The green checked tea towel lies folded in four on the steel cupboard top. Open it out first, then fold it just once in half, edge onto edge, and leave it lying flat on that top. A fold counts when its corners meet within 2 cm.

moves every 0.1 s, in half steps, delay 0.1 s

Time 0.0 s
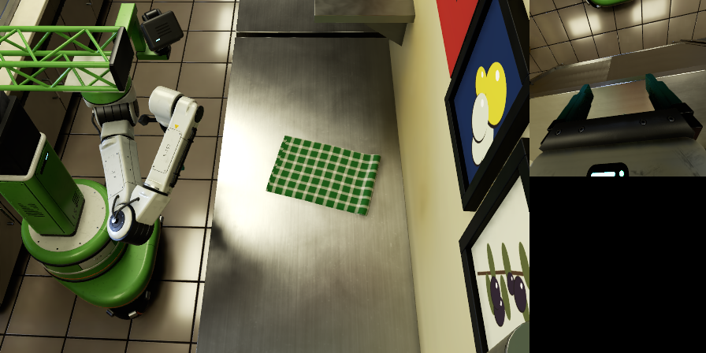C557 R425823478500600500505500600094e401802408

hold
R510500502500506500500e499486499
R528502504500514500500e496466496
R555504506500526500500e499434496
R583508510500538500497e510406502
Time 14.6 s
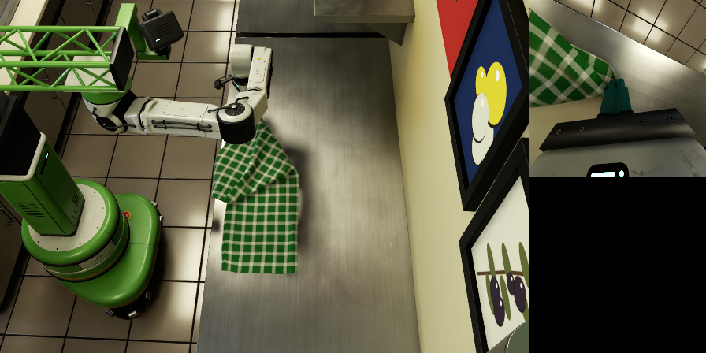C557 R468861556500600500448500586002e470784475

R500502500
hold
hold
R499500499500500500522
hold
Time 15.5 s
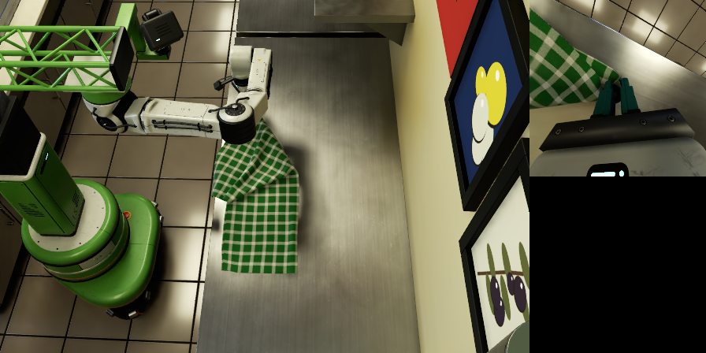C557 R468861556500600500448500585024e470784475

R500500503
R496502507
R490504515
R482506525
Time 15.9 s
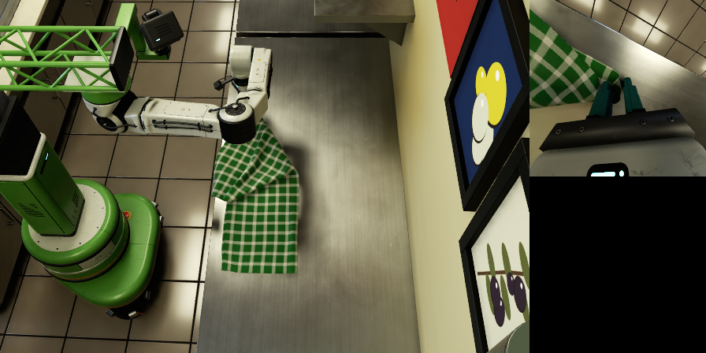C557 R468862557500600500448500585024e470785477

R481504529
R484502523
R490500515
hold
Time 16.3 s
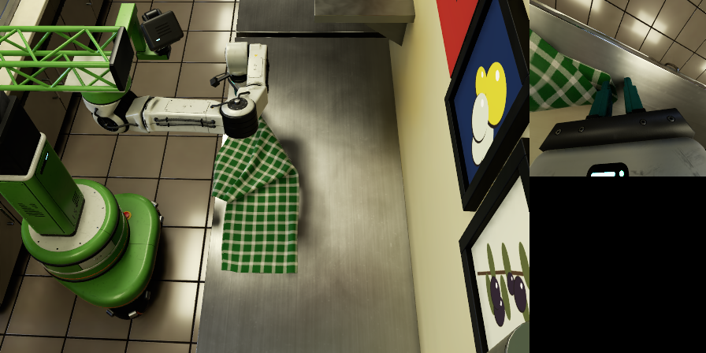C557 R464862562500600500448500585024e471785482

hold
R499498501
hold
hold
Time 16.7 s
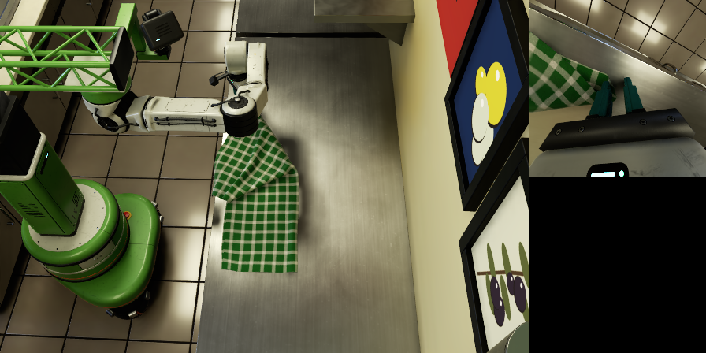C557 R464862562500600500448500585024e471785482

hold
R497482497
R496464490500506500500
R495448469500524500500
R496442446500546500500
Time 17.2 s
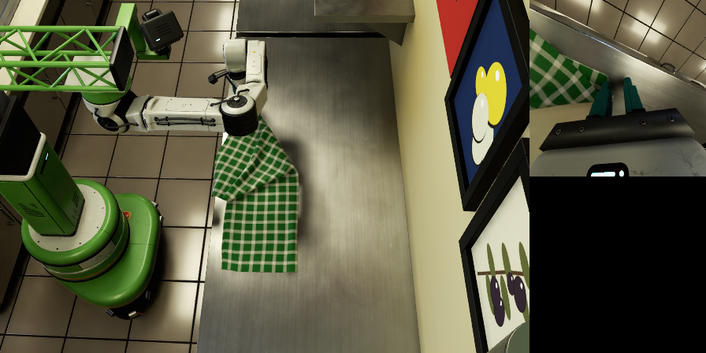C557 R463857561500600500451500587024e470781479

R501446422500568500500
R505458408500584500500
R506464401500592500500
R508462400500592500500
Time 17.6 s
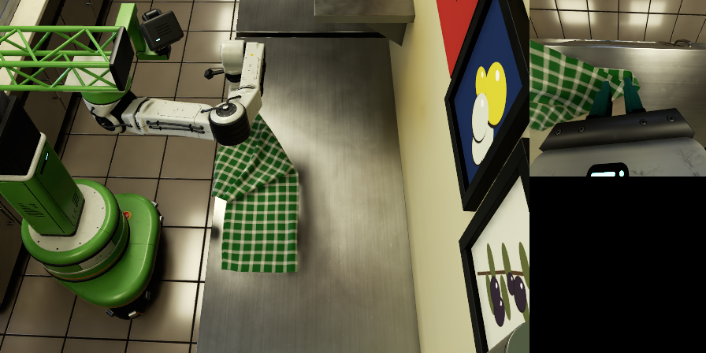C557 R464847544500600500501500600024e462772460

R506462398500592500500
R505464400499592501500
R506468401499592501500
R505474400500592500503e424490421
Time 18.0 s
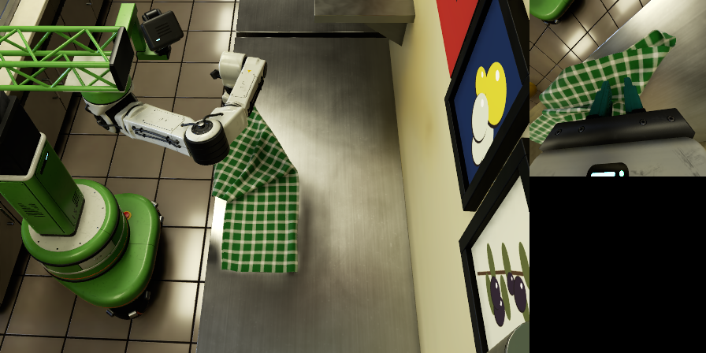C557 R466839523500600500564500577024e447765441

R504488398500592500500e423506424
R504502398500592500505
R504512398500592500500
R504516398500592500507
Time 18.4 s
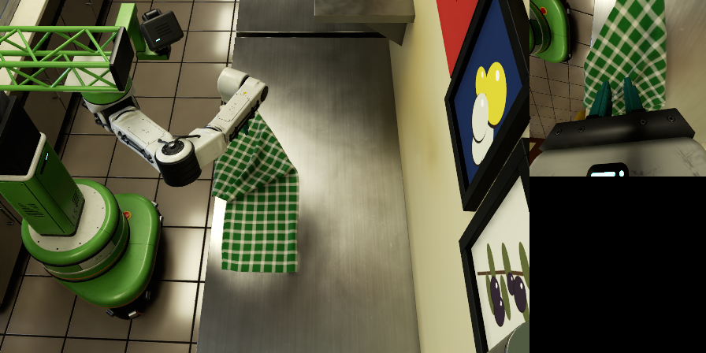C557 R467838501500600500598500520029e430765426

R505516400500592500500
R504514398499592501500
R504514398499592501500
R503514404500586500503
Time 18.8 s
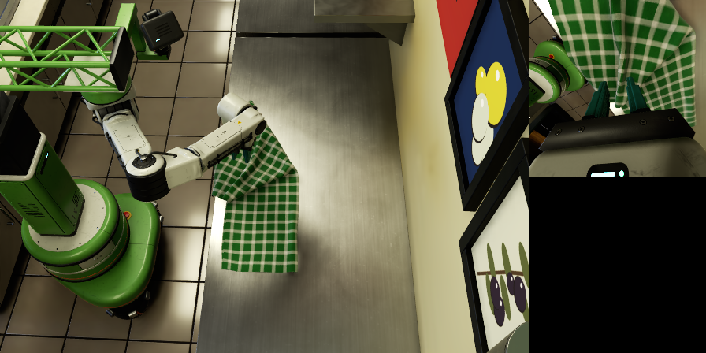C557 R468841480500600500589500454033e414764417

R503510427500566500500
R503508451500546500500
R502504476499524499500
hold
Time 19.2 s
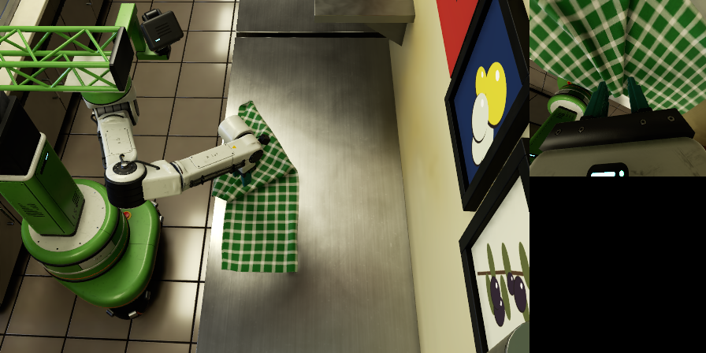C557 R469843466500600501560501420036e407763415

hold
hold
R485514498500494500509
R468532495500492500522
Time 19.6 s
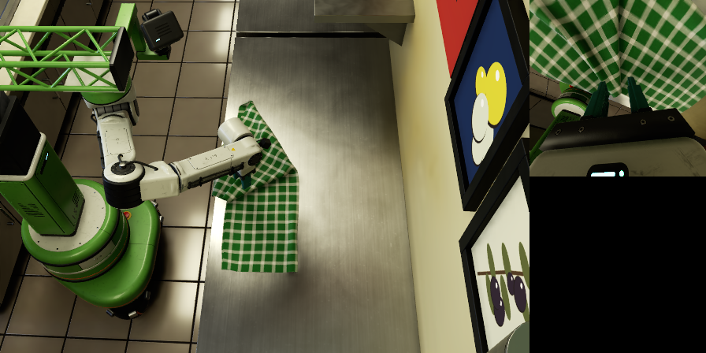C557 R469844465500600500560500420036e406764414

R458550493500490500500
R456556494500488500500
R469556496
R487546498500496500500
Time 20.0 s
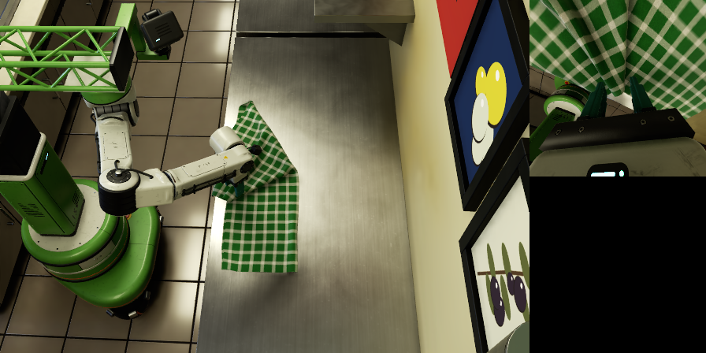C557 R460854464500600500566500425052e402769411

R497534500
R500524500
R501512501
R500504500
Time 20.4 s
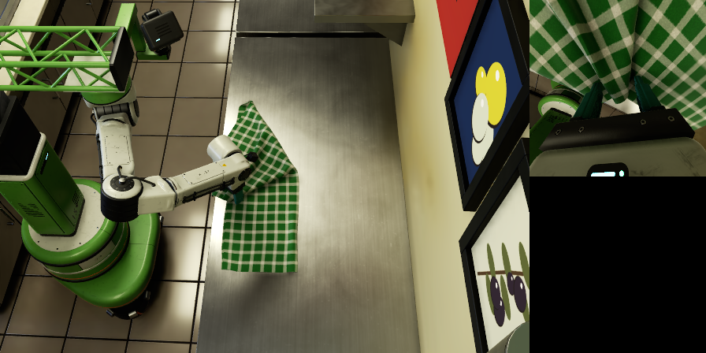C557 R459861464500600500566500425058e403773411

hold
R500500500500500500460
R500500500500500500460
R500498500500500500460
R500498500500500500460
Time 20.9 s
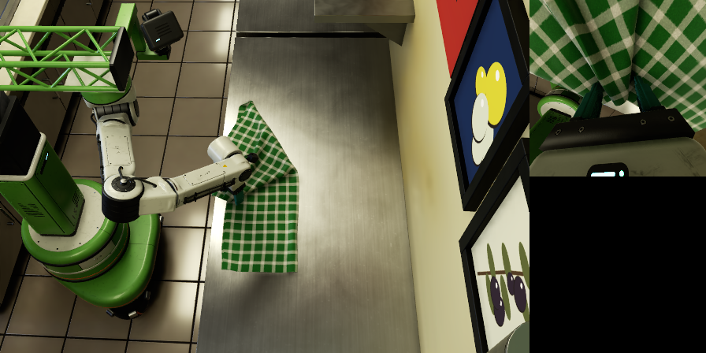C557 R459861464500600500566500425051e403773411

R500500500500500500460
R500500500500500500490
R499500501500500500490
R499498501500500500490
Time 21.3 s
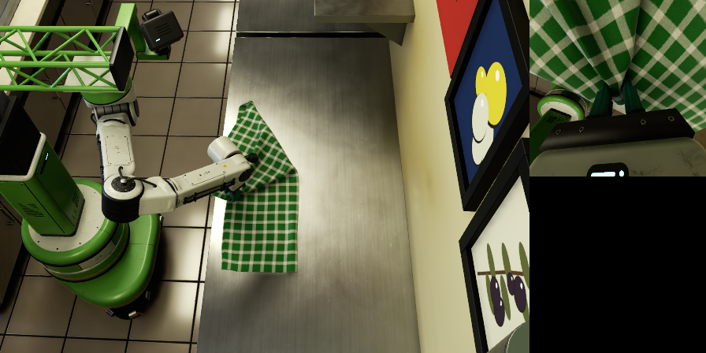C557 R459861464500600500566500425018e403773411

R500500500500500500491
R500500500500500500494
R500500500500500500490
R500498500500500500490
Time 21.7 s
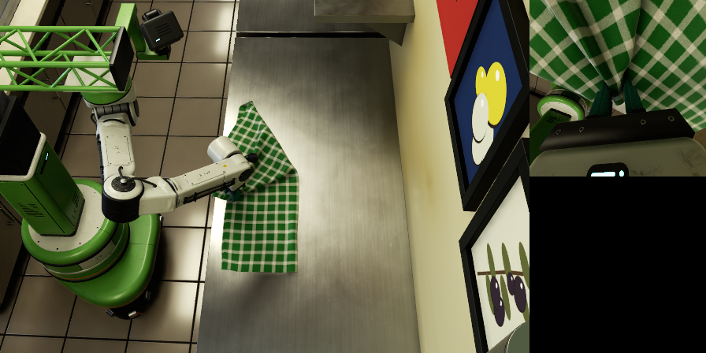C557 R459861464500600500566500425016e403773411

R500498500500500500494
hold
hold
hold
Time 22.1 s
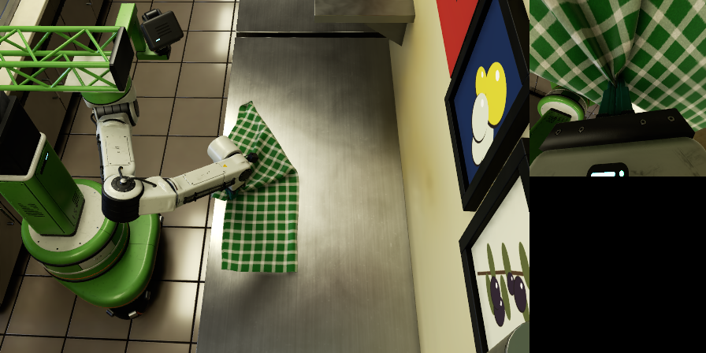C557 R459861464500600500566500425005e403773411

hold
hold
hold
hold
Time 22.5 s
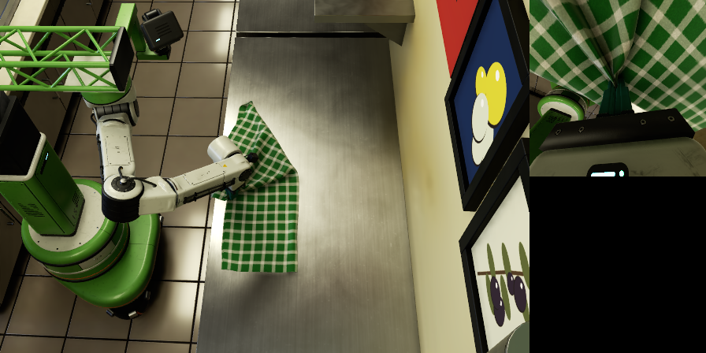C557 R459861464500600500566500425004e403773411

hold
hold
hold
hold
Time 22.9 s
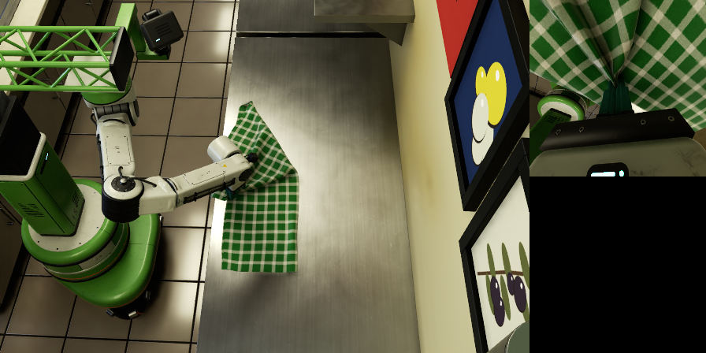C557 R459861464500600500566500425004e403773411

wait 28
R511490500500496500500
R526478498500492500500
R550474497500478500500
R568476497500462500500
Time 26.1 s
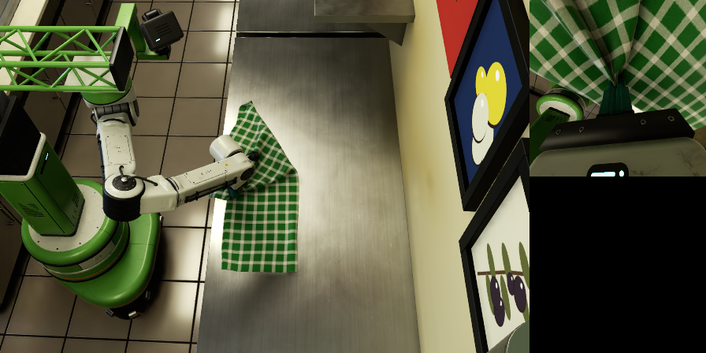C557 R463858464500600500570500428004e406772412

R578486498500454500500
R579498500500452500500
R578506501500456500500
R572510504500460500500
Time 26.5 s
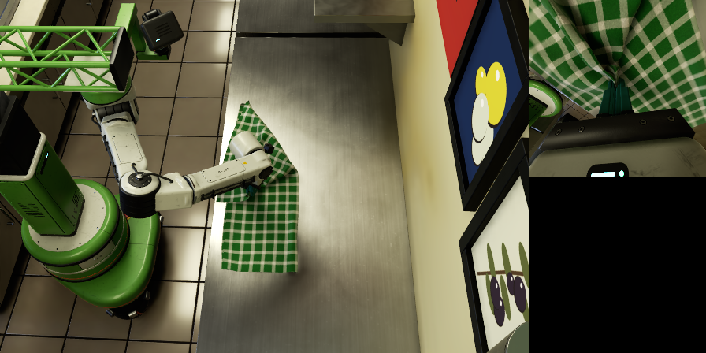C557 R479856464500600500589500455004e418776416

R556510505499470499500
R538508503499480499500
R518502502
hold
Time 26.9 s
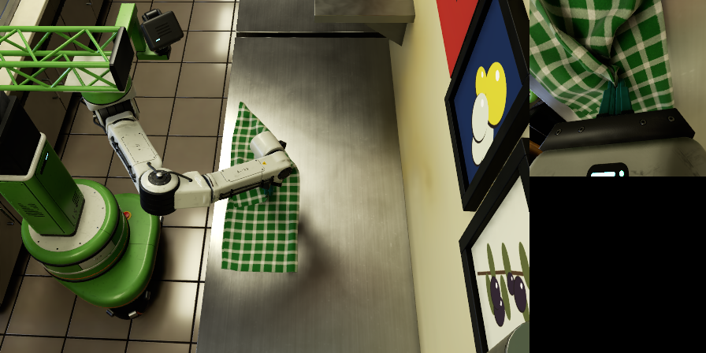C557 R490858464500600500596500473004e425779418

hold
R500500500
hold
R500504500500500500526
R500508500
